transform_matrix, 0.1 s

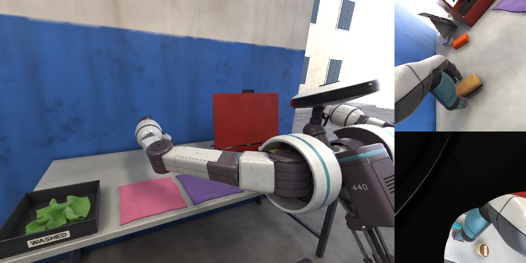R 603 -664 920, 0 -21 -98, 6 98 -21, 61, tips 21 17 153, 30 99 155, 6 99 155. L 951 372 859, 24 -1 -97, 2 100 -1, 58, tips 21 -19 153, 30 -97 155, 6 -98 155. Base. Camera -252 677 1361, 87 -40 -28, -41 -91 2
right matrix: -0.998 0.059 -0.002 0.603 0.058 0.976 -0.208 -0.664 -0.011 -0.207 -0.978 0.920; gripper: 0.061; thumb: 0.021 0.017 0.153; index: 0.030 0.099 0.155; middle: 0.006 0.099 0.155
left matrix: -0.970 0.018 0.241 0.951 0.016 1.000 -0.009 0.372 -0.241 -0.005 -0.971 0.859; gripper: 0.058; thumb: 0.021 -0.019 0.153; index: 0.030 -0.097 0.155; middle: 0.006 -0.098 0.155
base: 0.000 0.000 0.000

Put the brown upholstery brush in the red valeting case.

left matrix: -0.971 0.018 0.240 0.950 0.016 1.000 -0.009 0.371 -0.240 -0.004 -0.971 0.855; gripper: 0.059; index: 0.030 -0.098 0.155
